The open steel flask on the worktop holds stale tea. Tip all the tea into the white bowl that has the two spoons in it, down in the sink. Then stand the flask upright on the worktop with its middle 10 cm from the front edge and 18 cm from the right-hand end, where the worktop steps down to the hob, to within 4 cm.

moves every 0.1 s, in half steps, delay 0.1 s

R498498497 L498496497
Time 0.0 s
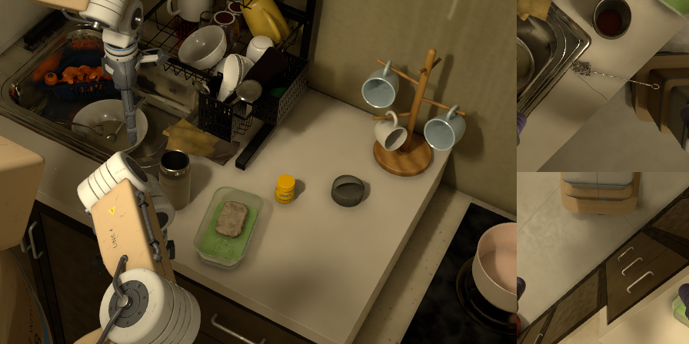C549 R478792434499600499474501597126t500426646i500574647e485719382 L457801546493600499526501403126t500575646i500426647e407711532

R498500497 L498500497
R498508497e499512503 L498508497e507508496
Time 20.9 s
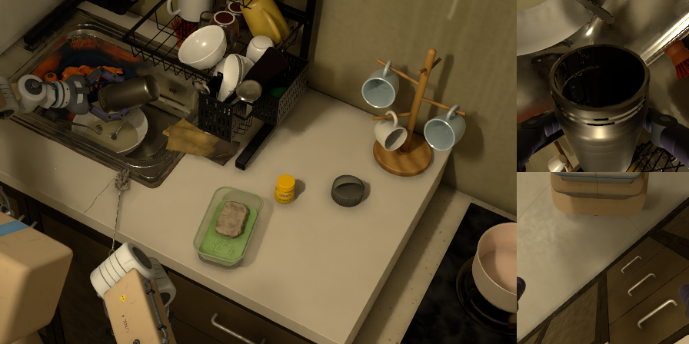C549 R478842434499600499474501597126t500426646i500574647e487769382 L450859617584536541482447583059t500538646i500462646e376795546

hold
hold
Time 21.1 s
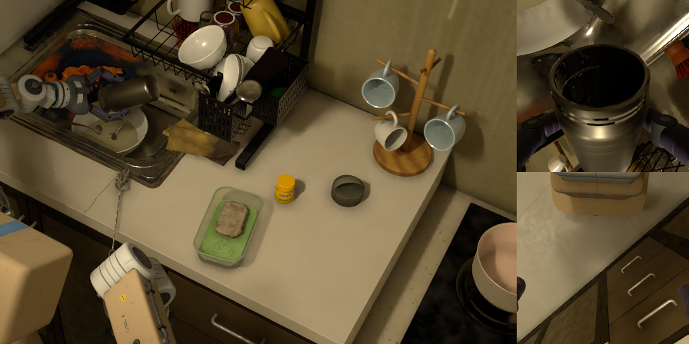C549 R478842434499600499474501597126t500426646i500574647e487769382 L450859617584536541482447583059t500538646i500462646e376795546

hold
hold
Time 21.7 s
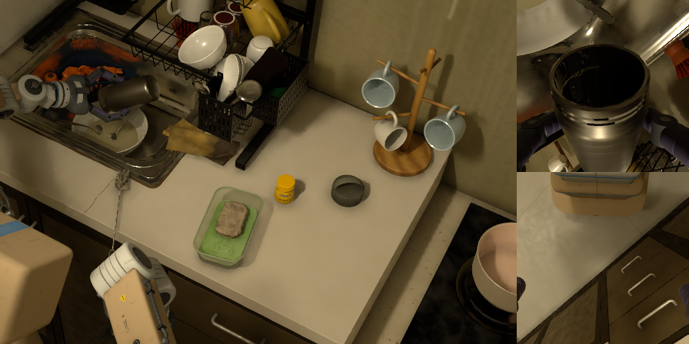C549 R478842434499600499474501597126t500426646i500574647e487769382 L450859617584536541482447583059t500538646i500462646e376795546

hold
hold
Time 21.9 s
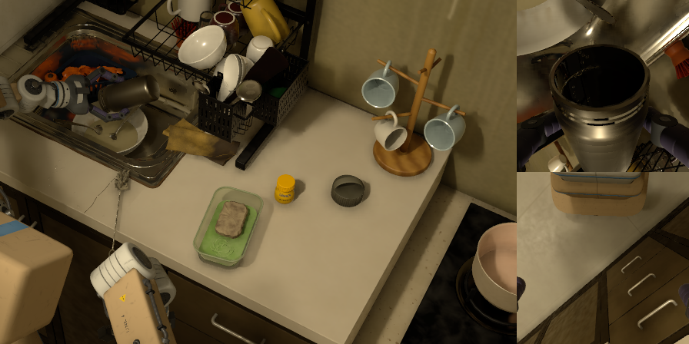C549 R478842434499600499474501597126t500426646i500574647e487769382 L450859617584536541482447583059t500538646i500462646e376795546

L498494497510506506500
L497494495522510510500
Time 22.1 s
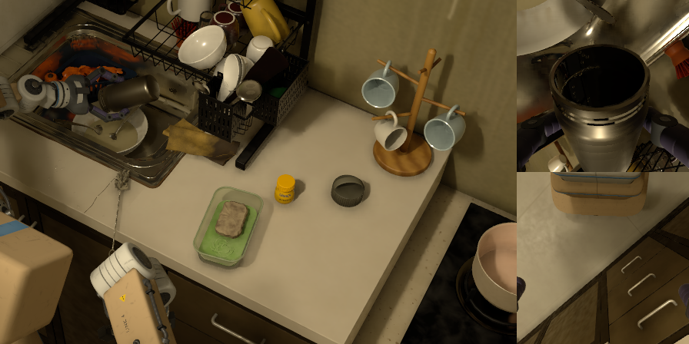C549 R478842434499600499474501597126t500426646i500574647e487769382 L450859617584536541482447583059t500538646i500462646e376795546

L497494490529514514500
L497494488530514515500
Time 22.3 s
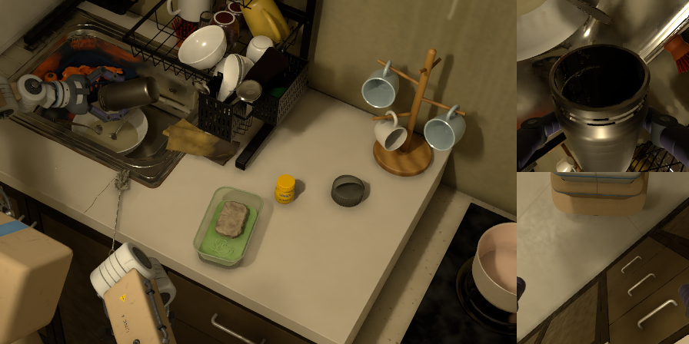C549 R478842434499600499474501597126t500426646i500574647e487769382 L450859617584536541488440579059t500538646i500462646e377795546

L499494487530514515500
L500492484531516517500
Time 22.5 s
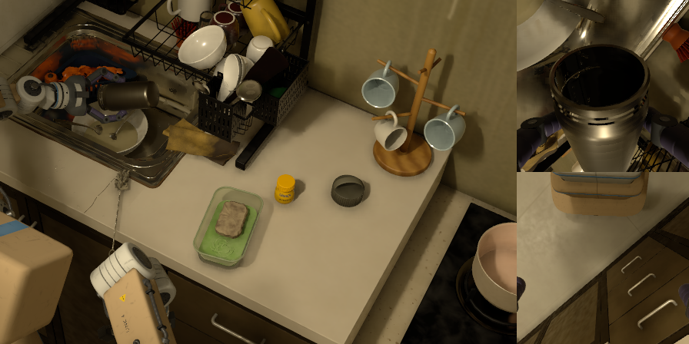C549 R478842434499600499474501597126t500426646i500574647e487769382 L449859615584537540496431572059t500538646i500462646e377794546

L502492480532516516500
L503492477532516516500
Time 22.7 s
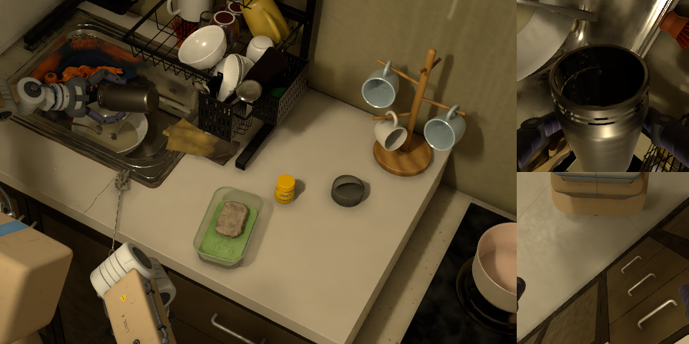C549 R478842434499600499474501597126t500426646i500574647e487769382 L450859614584538540505423564059t500538646i500462646e377792545

L503492477530516515500
L504492475530516515500
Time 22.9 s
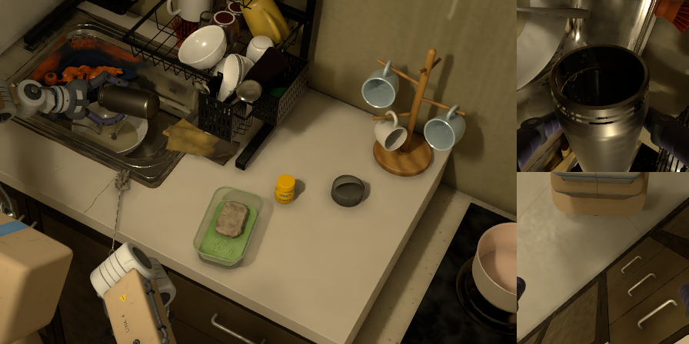C549 R478842434499600499474501597126t500426646i500574647e487769382 L450859611584538539513416553059t500538646i500462646e378791545

L506492474530514515500
L508488470531516517500
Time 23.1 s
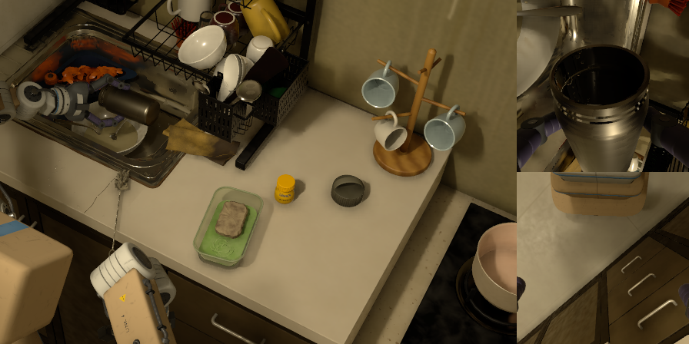C549 R478842434499600499474501597126t500426646i500574647e487769382 L451859609584539538522412542059t500538646i500462646e378789545

L510482462530518515500
L511476455530518515500
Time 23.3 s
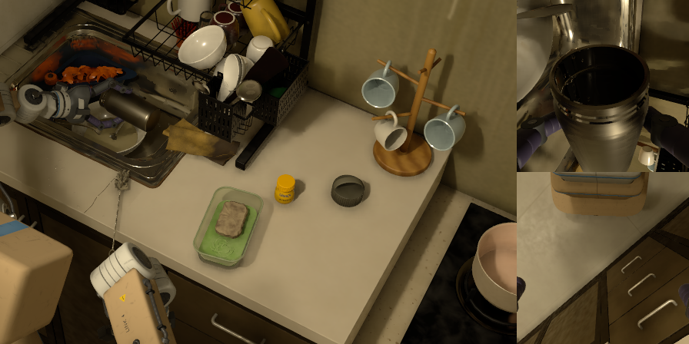C549 R478842434499600499474501597126t500426646i500574647e487769382 L452859606583540538530410530059t500538646i500462646e379787544

L516466447527520515500
L519458441527522515500
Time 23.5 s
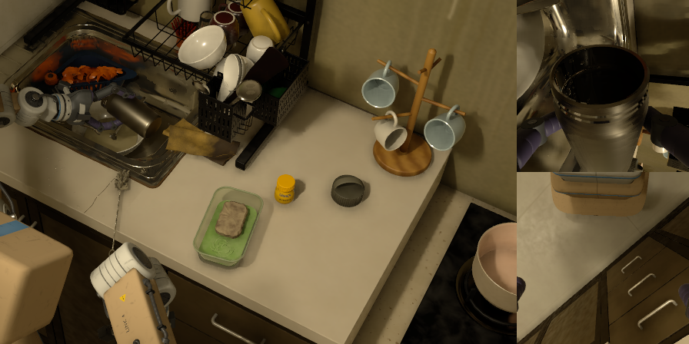C549 R478842434499600499474501597126t500426646i500574647e487769382 L453857601583541537537409518059t500538646i500462646e379783543

L522454434527524515500
L528450428527524515500e520446475
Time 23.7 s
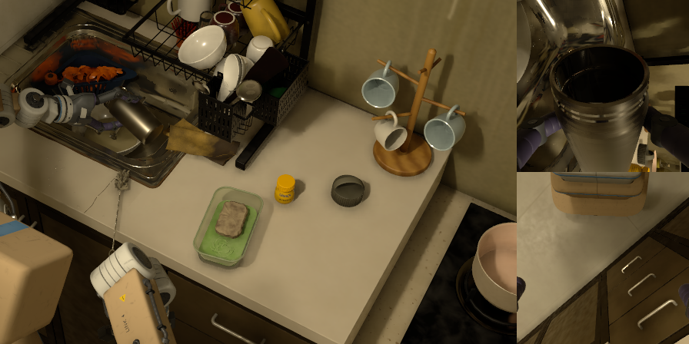C549 R478842434499600499474501597126t500426646i500574647e487769382 L455853594583543535544410505059t500538646i500462646e380777541

L527454427524524514500
L527456427525526511500
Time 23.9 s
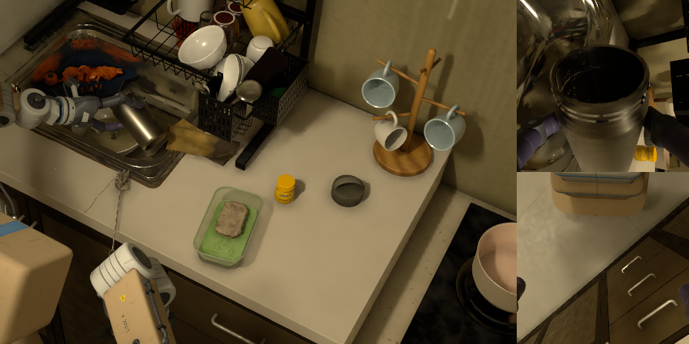C549 R478842434499600499474501597126t500426646i500574647e487769382 L458848587584544532549413491059t500538646i500462646e382771537

L530458427525526511500
L530462427525526511500
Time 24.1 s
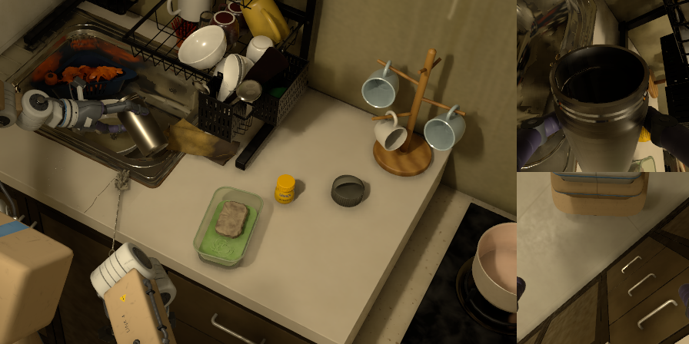C549 R478842434499600499474501597126t500426646i500574647e487769382 L461844579584545529552417478059t500538646i500462646e383765534

L534464427526526513500
L539464427525526511500e504470470
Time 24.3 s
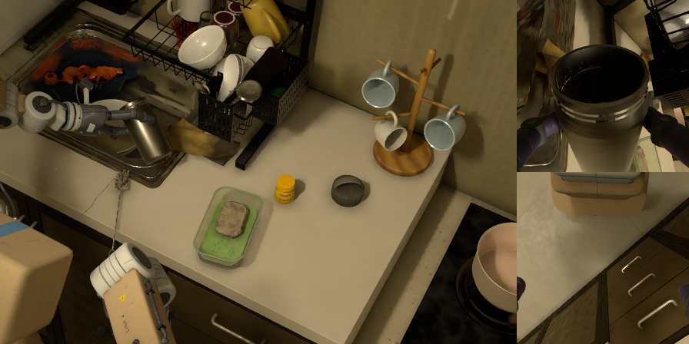C549 R478842434499600499474501597126t500426646i500574647e487769382 L465841571585547525553423465059t500538646i500462646e385761530

L544466424524526509500e480484477
L547468422525528511500e473494485
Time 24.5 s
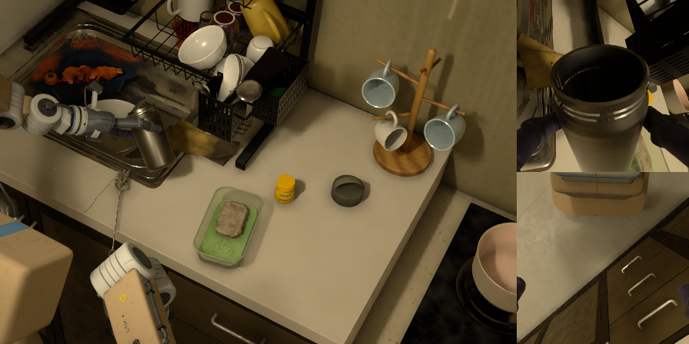C549 R478842434499600499474501597126t500426646i500574647e487769382 L469838563584549522553430453059t500538646i500462646e386757527

L549470425524528509500e479502496
L553474428525528507500e488510507
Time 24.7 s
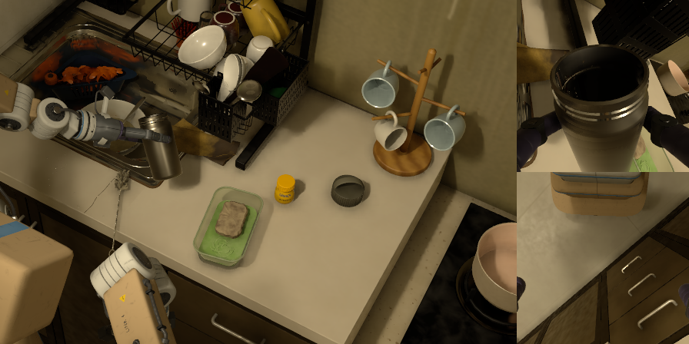C549 R478842434499600499474501597126t500426646i500574647e487769382 L475835554584551518551437441059t500538646i500462646e383756525

L554480430526528506500e495522519
L553488435526528506500e503530533
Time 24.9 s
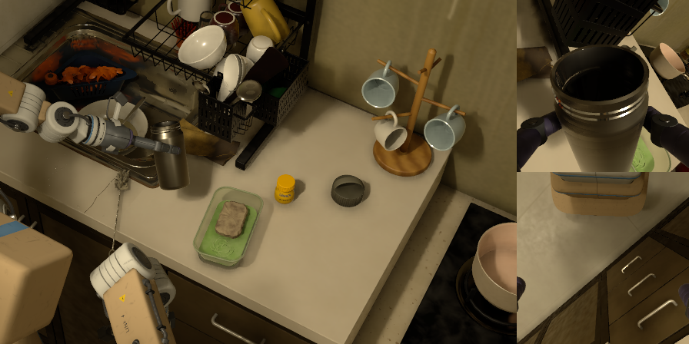C549 R478842434499600499474501597126t500426646i500574647e487769382 L481832547584552514546445430059t500538646i500462646e382757525

L551492441525528504500e515536542
L552494447524528502500e534528538
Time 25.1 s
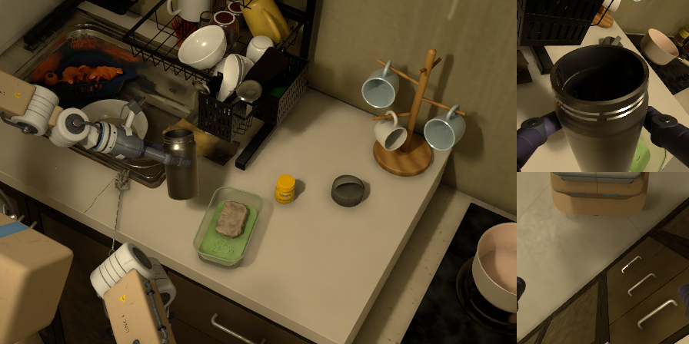C549 R478842434499600499474501597126t500426646i500574647e487769382 L487832540584553511539454420059t500538646i500462646e382760528

L555496452526528501500
L556496456526528501500
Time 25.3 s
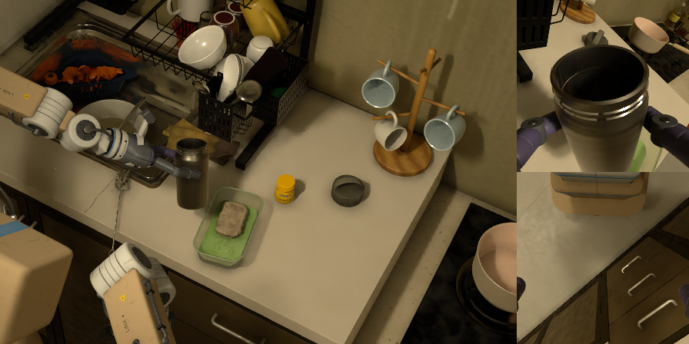C549 R478842434499600499474501597126t500426646i500574647e487769382 L493832534585553507531462413059t500538646i500462646e385762532

L558496457525528499500
L562496460525528499500
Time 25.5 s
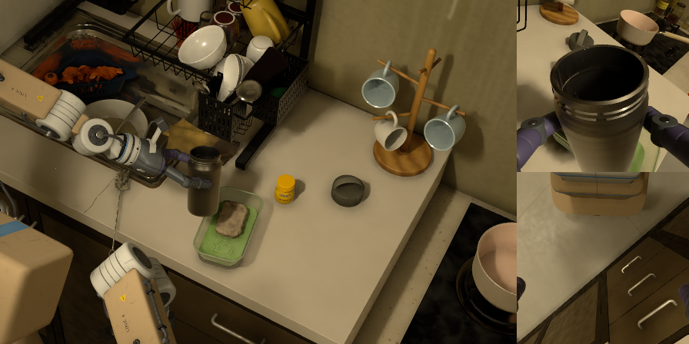C549 R478842434499600499474501597126t500426646i500574647e487769382 L499832530585553504522472407059t500538646i500462646e391763534

L565498460525528499500
L569498456526530497500e574514508
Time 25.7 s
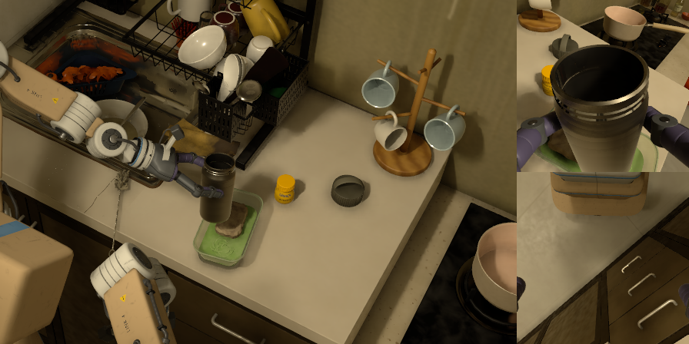C549 R478842434499600499474501597126t500426646i500574647e487769382 L506832526585553500512481402059t500538646i500462646e399763535

L578500451523530496500e576526512
L584502449520528495500e585528504
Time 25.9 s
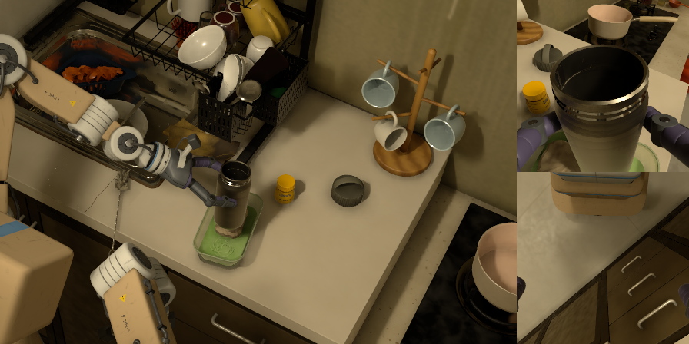C549 R478842434499600499474501597126t500426646i500574647e487769382 L514833522585553496501491400059t500538646i500462646e407763535

L580510451514522496500e584534502
L575518450505514497500e581542504
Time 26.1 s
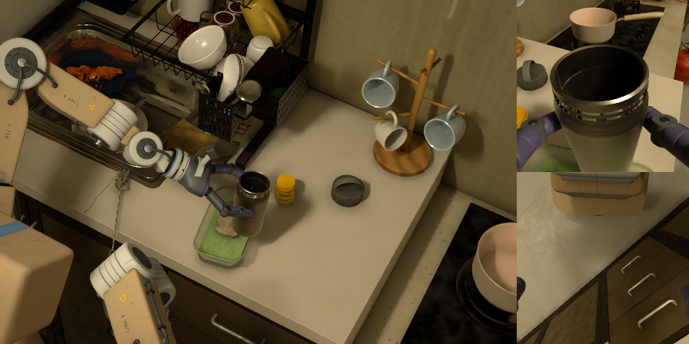C549 R478842434499600499474501597126t500426646i500574647e487769382 L523833517585553491490499400059t500538646i500462646e416766536

L566532458501508497500e574550504
L556546465499506498500e571554499
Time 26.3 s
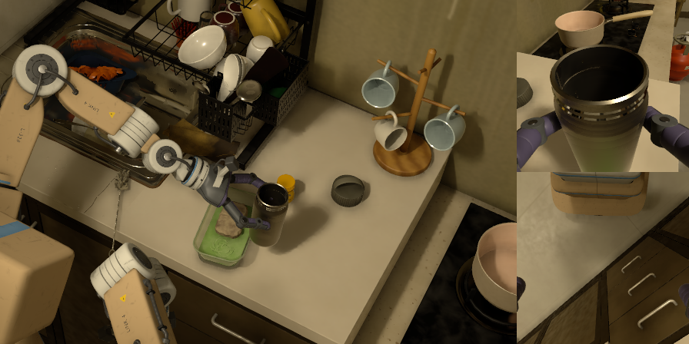C549 R478842434499600499474501597126t500426646i500574647e487769382 L532836512584553488485502401059t500538646i500462646e425770536

L540550473499506498500
L525544479
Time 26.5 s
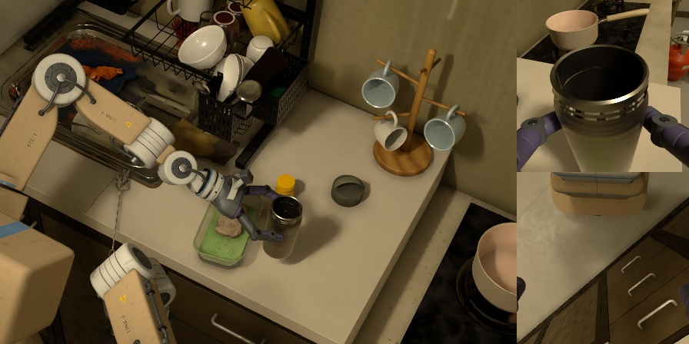C549 R478842434499600499474501597126t500426646i500574647e487769382 L538841508584552486483502402059t500538646i500462646e432775536

L511540487
L501536495
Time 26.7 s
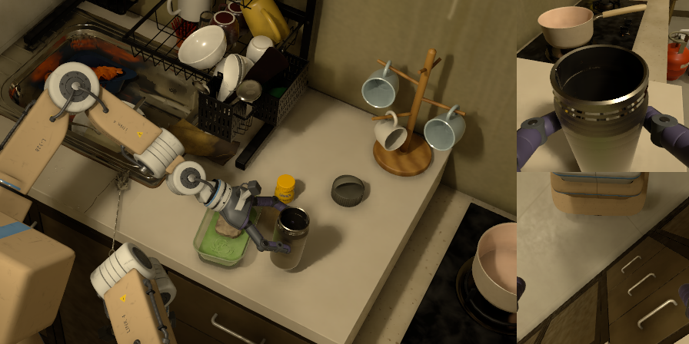C549 R478842434499600499474501597126t500426646i500574647e487769382 L542846506584552485481502402059t500538646i500462646e437778535

L499528498
L497522499
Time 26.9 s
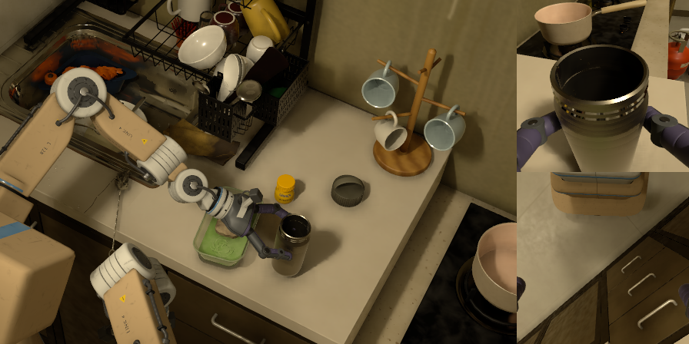C549 R478842434499600499474501597126t500426646i500574647e487769382 L542851506584552485481502402059t500538646i500462646e439781535

L496512498
hold
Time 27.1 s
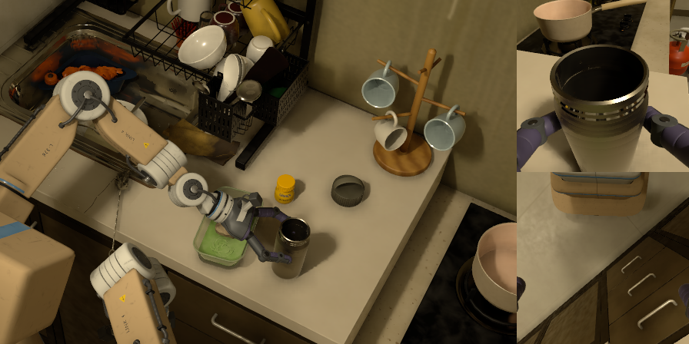C549 R478842434499600499474501597126t500426646i500574647e487769382 L542853506584551485481502402059t500538646i500462646e440783535

hold
hold
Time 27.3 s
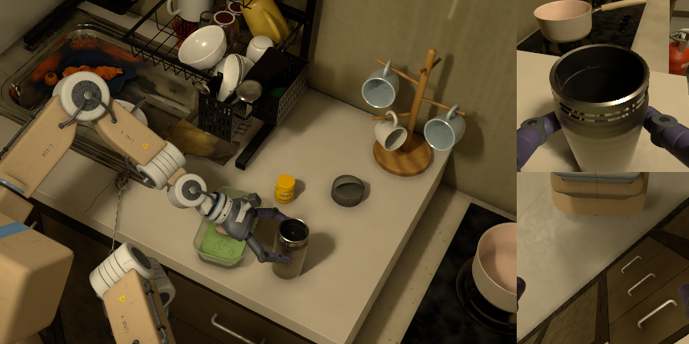C549 R478842434499600499474501597126t500426646i500574647e487769382 L542853506585551485481502402059t500538646i500462646e440783535

hold
hold
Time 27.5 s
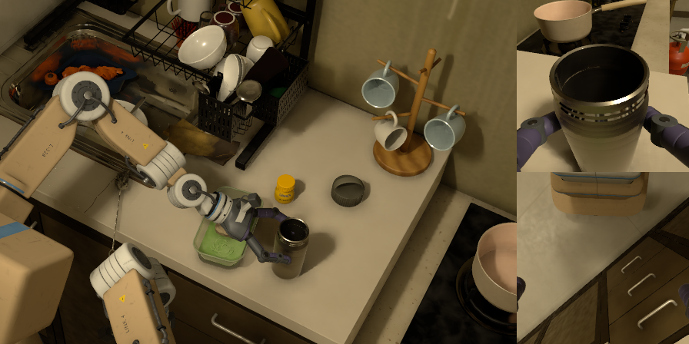C549 R478842434499600499474501597126t500426646i500574647e487769382 L542853506585551485481502402059t500538646i500462646e440783535

hold
hold
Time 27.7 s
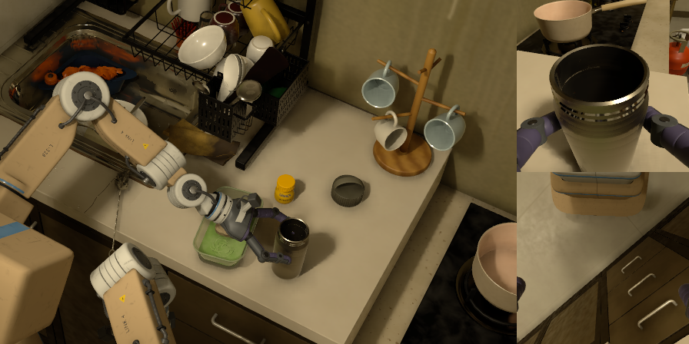C549 R478842434499600499474501597126t500426646i500574647e487769382 L542853506585551485481502402059t500538646i500462646e440783535

hold
hold
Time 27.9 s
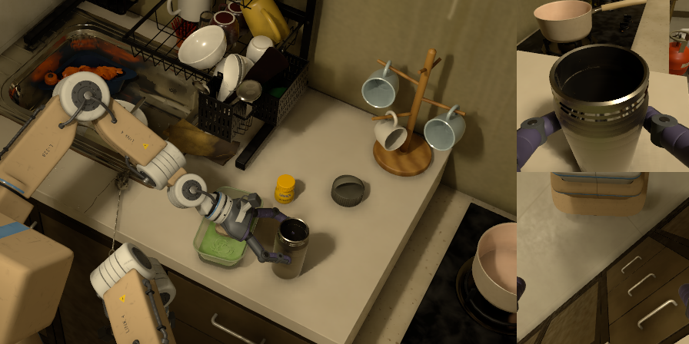C549 R478842434499600499474501597126t500426646i500574647e487769382 L542853506585551485481502402059t500538646i500462646e440783535

hold
hold
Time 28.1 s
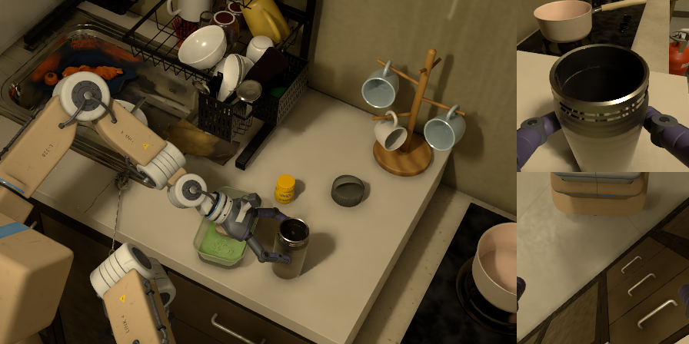C549 R478842434499600499474501597126t500426646i500574647e487769382 L542853506585551485481502402059t500538646i500462646e440783535

hold
hold
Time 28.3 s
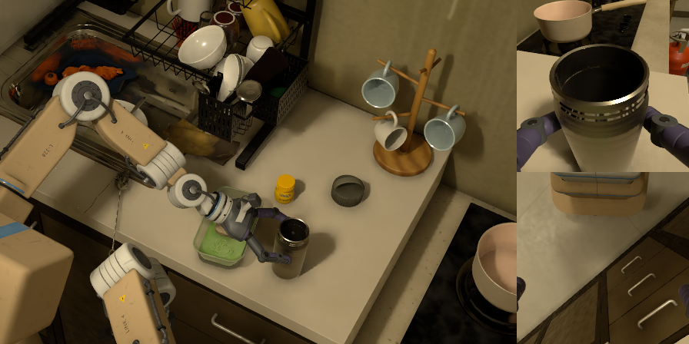C549 R478842434499600499474501597126t500426646i500574647e487769382 L542853506585551485481502402059t500538646i500462646e440783535

hold
hold
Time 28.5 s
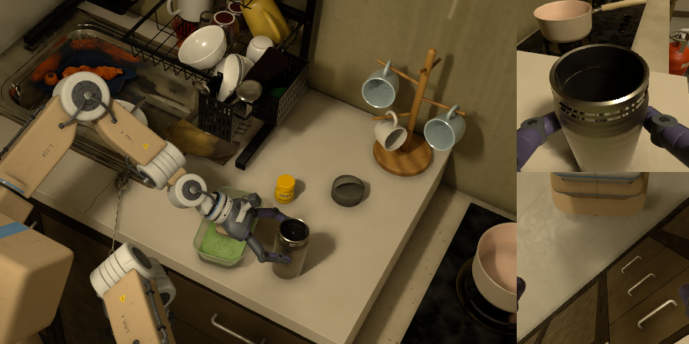C549 R478842434499600499474501597126t500426646i500574647e487769382 L542853506585551485481502402059t500538646i500462646e440783535

Lt500486498i500523496
Lt500501500i500501500
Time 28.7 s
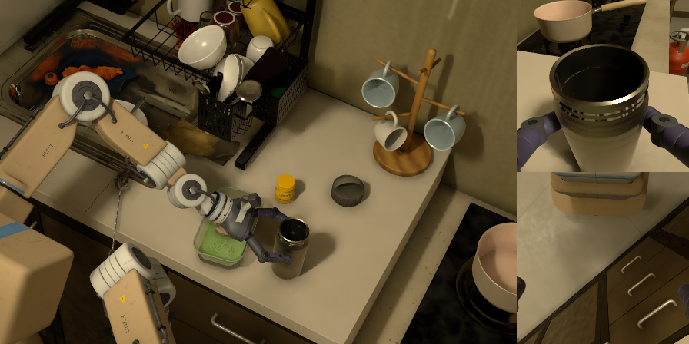C549 R478842434499600499474501597126t500426646i500574647e487769382 L542853506585551485481502402059t500538646i500462646e440783535

Lt500502500i500498500
Lt500504500i500496500
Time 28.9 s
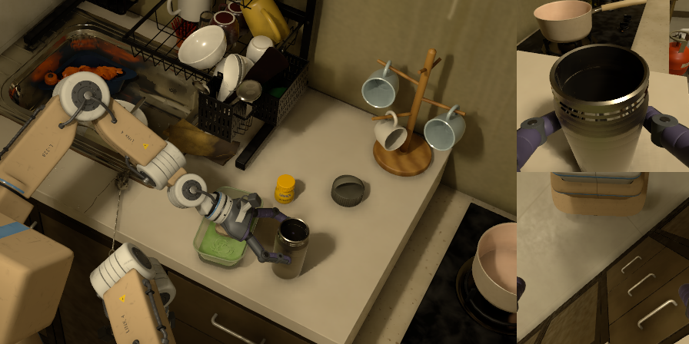C549 R478842434499600499474501597126t500426646i500574647e487769382 L542853506585551485481502402060t500539646i500462647e440783535

L499500498501500502500t500509500i500490500
Lt500523499i500476499
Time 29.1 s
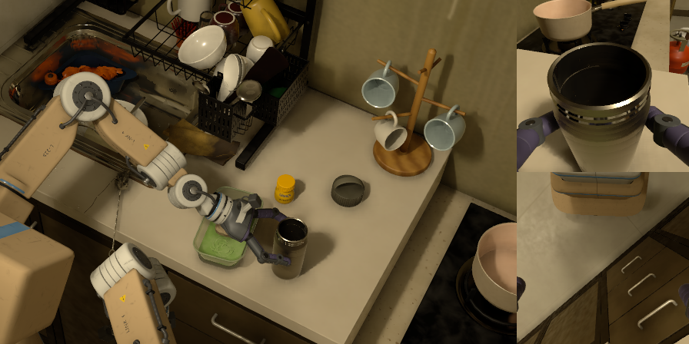C549 R478842434499600499474501597126t500426646i500574647e487769382 L542854506584552485481502402065t500541646i500460646e440783535

L498496497t500531500i500469500
Lt500524501
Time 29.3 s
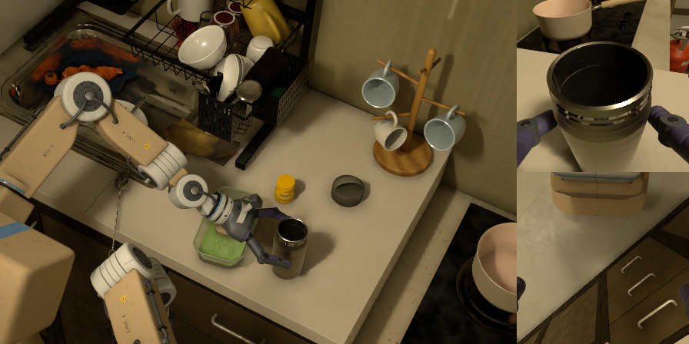C549 R478842434499600499474501597126t500426646i500574647e487769382 L542854506584552485481502402082t500549646i500451647e440783535

Lt500511501i500486500
Lt500505500i500496500
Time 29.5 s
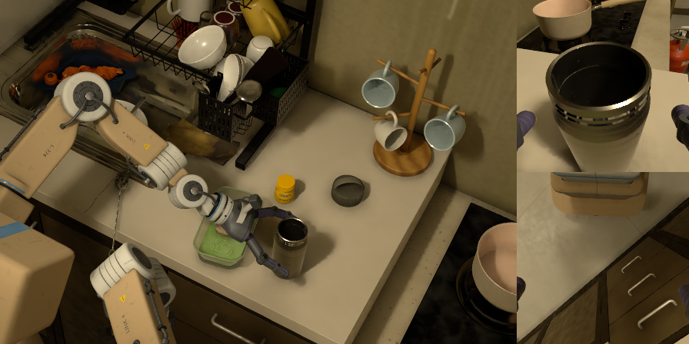C549 R478842434499600499474501597126t500426646i500574647e487769382 L542854506584552485481502402124t500571646i500430647e440783535

Lt500503499
Lt500501499
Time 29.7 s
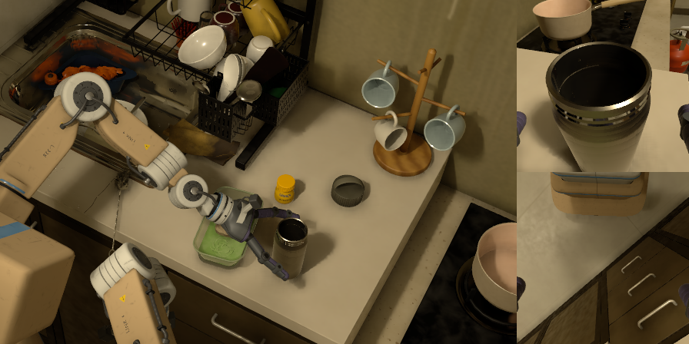C549 R478842434499600499474501597126t500426646i500574647e487769382 L542854506584552485481502402126t500573647i500426647e440783535

L490490499
L478482501
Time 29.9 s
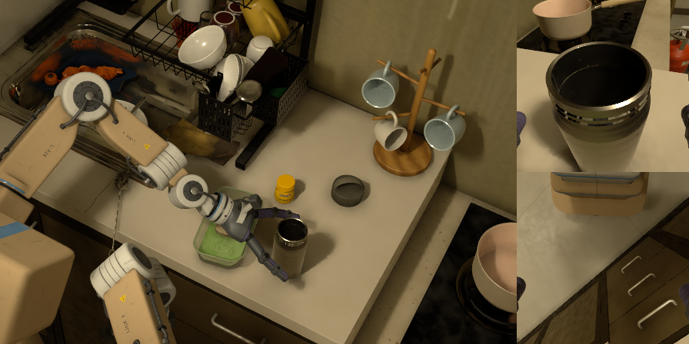C549 R478842434499600499474501597126t500426646i500574647e487769382 L542854506584552485481502402126t500575646i500426647e440783535

L460470507499500498500
L443458510e438488529
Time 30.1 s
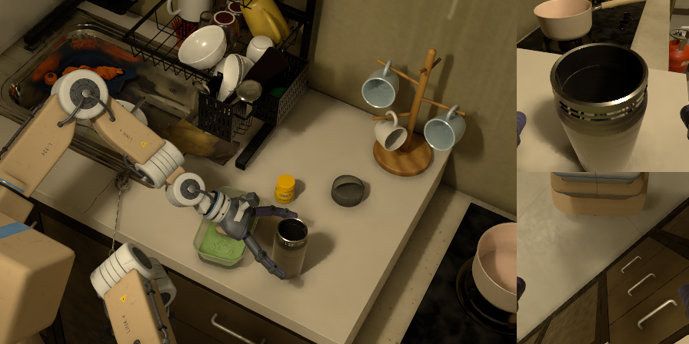C549 R478842434499600499474501597126t500426646i500574647e487769382 L540853506584552485481502402126t500574646i500426647e438782536

L439454510499500498500
L444458507
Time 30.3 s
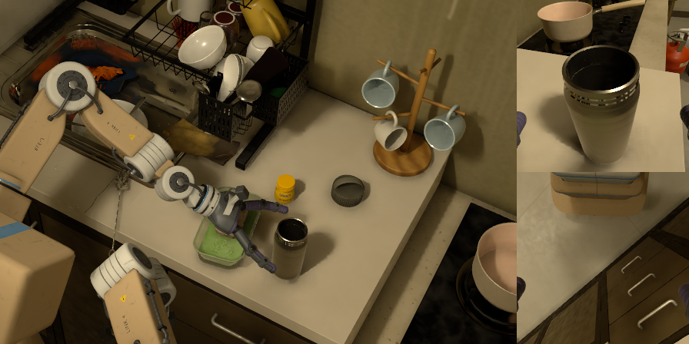C549 R478842434499600499474501597126t500426646i500574647e487769382 L534848507584551485481502402126t500574646i500426647e431780539

L456468504
L470476504502500499500
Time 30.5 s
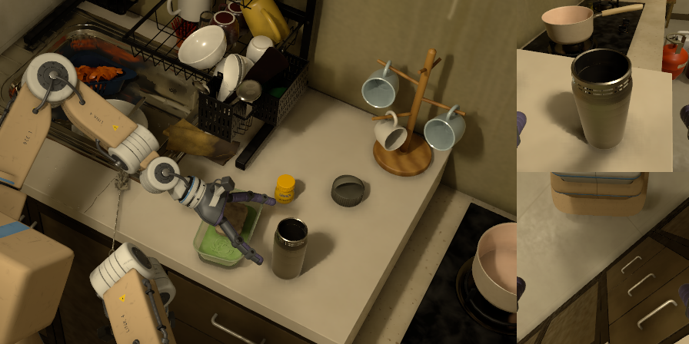C549 R478842434499600499474501597126t500426646i500574647e487769382 L528844508585550485481501402126t500574646i500426647e423779542

L482484501
L493492500500500500500
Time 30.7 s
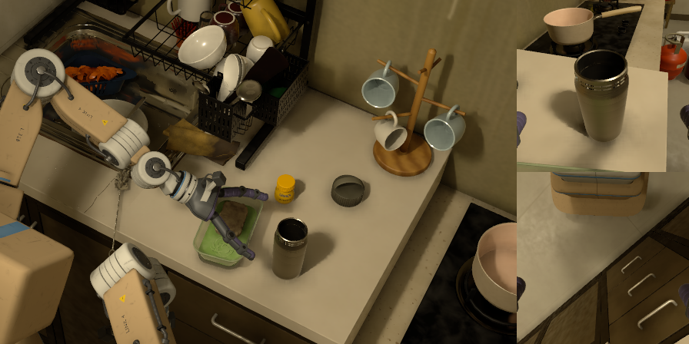C549 R478842434499600499474501597126t500426646i500574647e487769382 L524841509585550485481502402126t500574646i500426647e419778543

hold
hold
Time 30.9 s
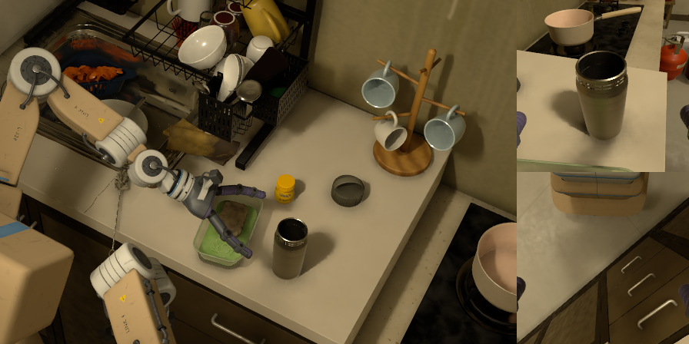C549 R478842434499600499474501597126t500426646i500574647e487769382 L524841509585550485481502402126t500574646i500426647e418778543

hold
hold
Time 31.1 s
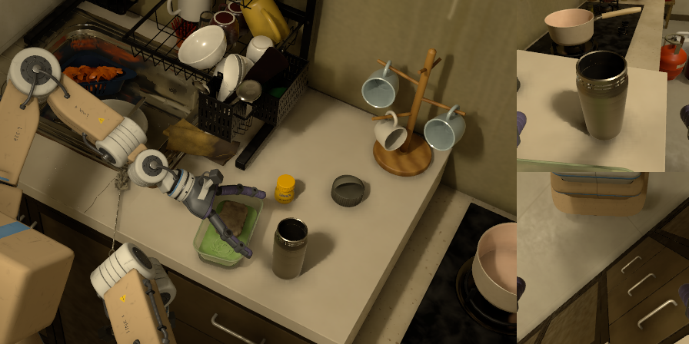C549 R478842434499600499474501597126t500426646i500574647e487769382 L524841509585550485481502402126t500574646i500426647e418778543

hold
hold
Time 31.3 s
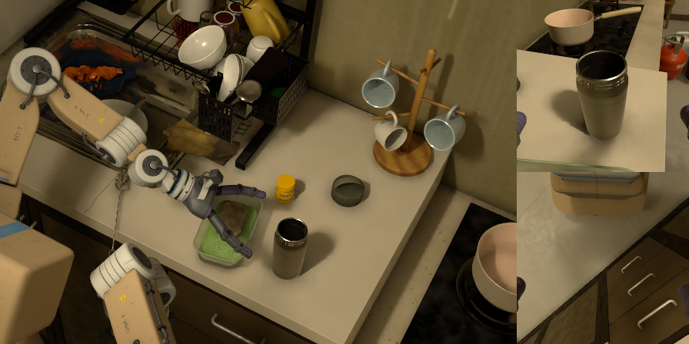C549 R478842434499600499474501597126t500426646i500574647e487769382 L524841509585550485481502402126t500574646i500426647e418778543

hold
hold
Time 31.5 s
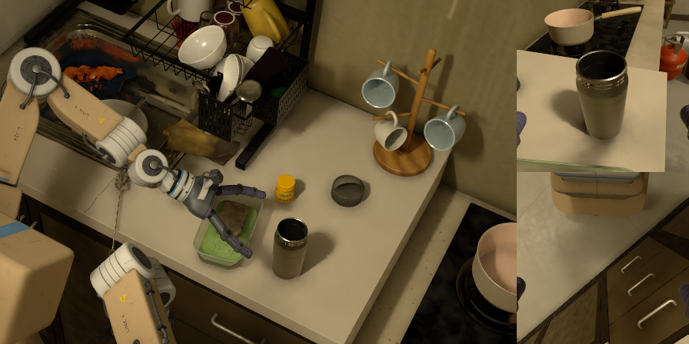C549 R478842434499600499474501597126t500426646i500574647e487769382 L524841509585550485481502402126t500574646i500426647e418778543

hold
hold
